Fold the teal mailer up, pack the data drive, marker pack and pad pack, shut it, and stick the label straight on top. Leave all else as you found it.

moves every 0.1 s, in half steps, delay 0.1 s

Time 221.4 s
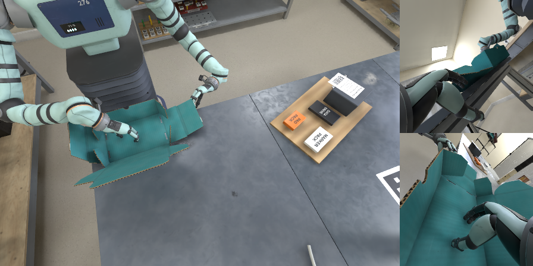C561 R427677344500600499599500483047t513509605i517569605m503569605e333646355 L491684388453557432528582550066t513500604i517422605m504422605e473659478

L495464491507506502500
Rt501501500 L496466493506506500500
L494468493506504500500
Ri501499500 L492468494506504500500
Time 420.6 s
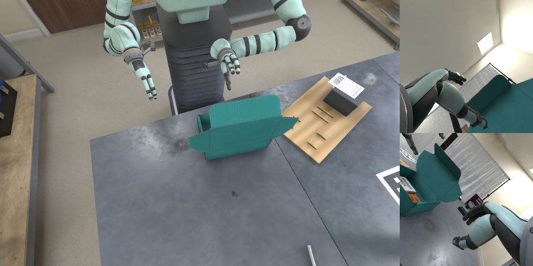C561 R457638366518588457536453419040t512513604i518566605m503565605e401653450 L523622367513522403496597522081t512510603i518411604m503411605e588623430

hold
hold
hold
hold
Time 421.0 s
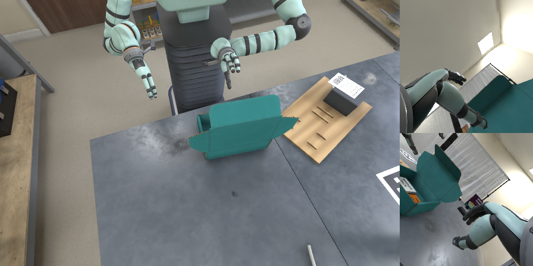C561 R457638367518588457536453419040t512513604i518566605m503565605e401653450 L523622367513522403496598522081t512510603i518411604m503411605e588623430

hold
hold
hold
hold
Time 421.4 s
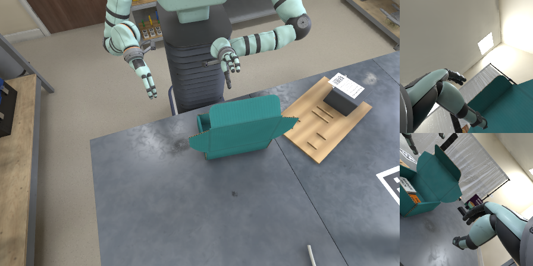C561 R457638367518588457536453419040t512513604i518566605m503565605e401653450 L523622367513522403496598522081t512510603i518411604m503411605e588623430

hold
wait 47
R500496494504500493500 L518498504504504507500t500495501i500504501m500501500
R503496487507500488500 L535498505508508514500t500487502i500512502m500507500
R504494484508500485500 L540498504511508518500t500483501i500516501m500512500
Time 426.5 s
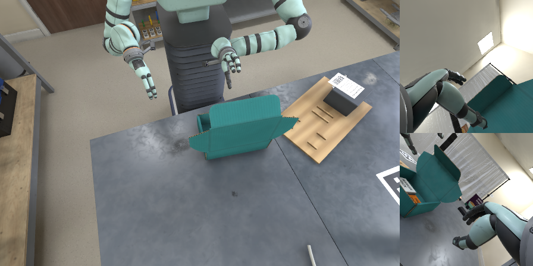C561 R457638366520589458535453419040t512513604i518566605m503565605e401653449 L525622367512524404495597523081t512510603i518412604m503411605e590622431

R504494484508500483500 L542498503511508518500t500486501i500513501m500512500
R504494482508502483500 L540498504509508518500t500488500i500510500m500512500e541476522
R504494482510502483500 L540498502509508518500t500494500i500504500m500512500
R503494481510500483500 L541500499511510518500t500495500i500503500m500510500
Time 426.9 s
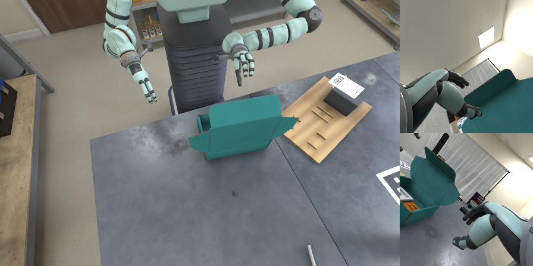C561 R458638362531588464529455415040t512513604i518566605m503565605e402653445 L533622368501532405483593532054t512492605i517429606m503424605e600619436

R505494480508500483500 L544500501512510520500i500504500m500505500
R505494480510502483500 L543500499512510520500t500496500i500502500m500500499
R506494478510502483500 L543500499512510520500t501486498i500509499m500503499
R506496476509500481500 L545502496512510522500t500498500i500502500m500502500
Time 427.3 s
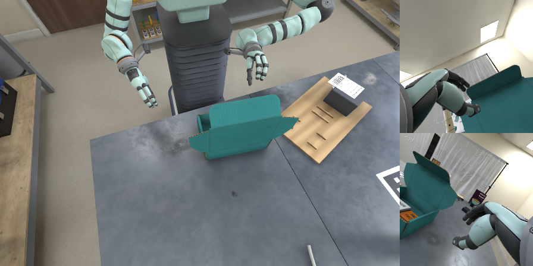C561 R459637357542586471523459412040t512513604i518566605m503565605e403652441 L542623367489540409473587541042t512488605i517433606m503433605e609612443

R508494475511500478500 L544502494512510522500t500503500e533476537
R510496475511502480500 L544502492512510522500i500497500e529484540
R510496475511502480500 L543502490514510523500t500504500e527484540
R511494472511500478500 L544504488514512523500e523486537
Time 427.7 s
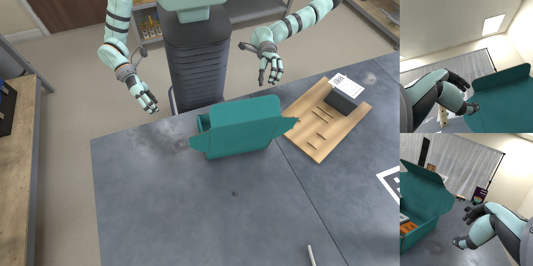C561 R462636351555581478517464408040t512513604i518566605m503565605e405652436 L552625366474545415462577552038t512486604i517435606m503435605e616607451

R511494472511500478500 L544504486513512524500
R511496472511502478500 L541504485513512524500e515490531
R513494472511502478500 L539504483514512523500e510498528
R514494474513502478500 L538506481515512525500e506502521
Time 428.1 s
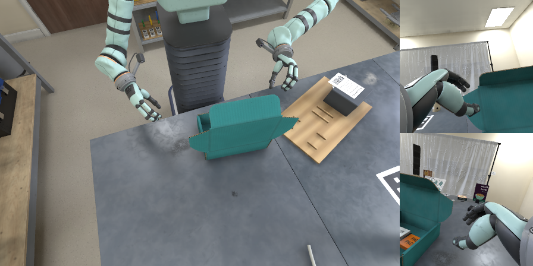C561 R465636345568572485511470405040t512513604i518566605m503565605e408651431 L561626362458548423455563563040t512487604i517434605m503435605e621604459

R514496474513502478500 L538508479515512525500
R515496471511500478500 L535508478514512523500e501510510
R515496471511500478500 L535510478513510524500
R517496471511502478500 L535510476513510524500e494522502
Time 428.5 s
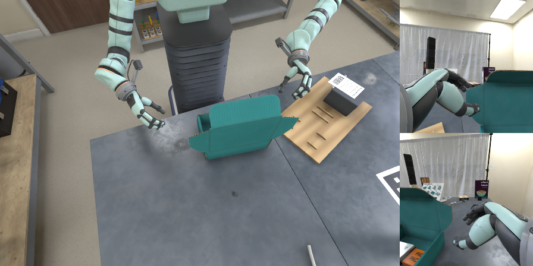C561 R469635338579561491506478403040t512513604i518566605m503565605e413650426 L569629358442547433451546574040t512487604i517434605m503435605e622604464

R517496471511502480500 L535510476514512521500
R517496471511502480500 L533510477514510521500
R519496470511502480500e533494477 L529508476512510522500
R518496468509502481500 L527508476512510522500
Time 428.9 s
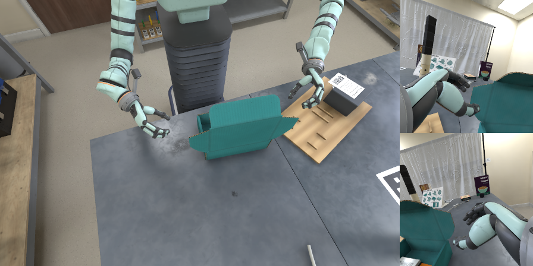C561 R473634331588548496502487401040t512513604i518566605m503565605e417649421 L577632352429542443451528582040t512487604i517434605m503435605e621607463

R520498468509502481500 L527508476512510522500
R523500469510502483500 L524506475512510520500e489496466
R524502467510502483500 L517506473511508518500
R524502465508502485500 L505506464511508518500
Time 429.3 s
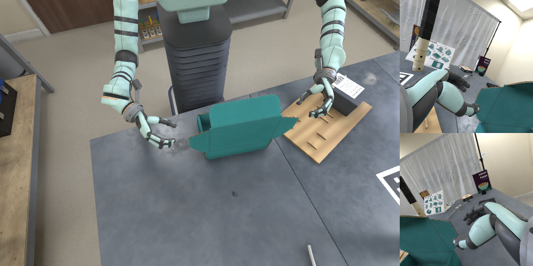C561 R478634324594535498500495400040t512513604i518566605m503565605e424647416 L582634346418534454455513588040t512487604i517434605m503435605e618609458

R525502468507502488500 L490504455511508518500
R530500481 L475500461507504511500
R536496496499500498500 L462498475503502505500
R543494513 L449494489e485494475
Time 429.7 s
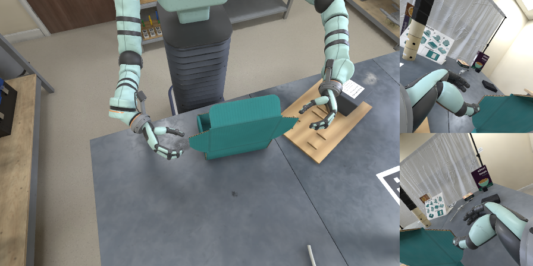C561 R485635317596526499499500400040t512513604i518566605m503565605e430644411 L581636337412526461460501591040t512487604i517434605m503435605e613608447

R545496521 L446494498
R527496516 L466496503
R508496508 L486496502
hold
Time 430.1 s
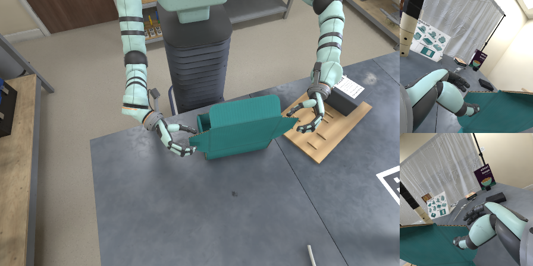C561 R493635320596526499500499400040t512513604i518566605m503565605e434645412 L571635336411525461460500592040t512487604i517434605m503435605e612607444

hold
hold
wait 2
R499496502 L497496505
hold
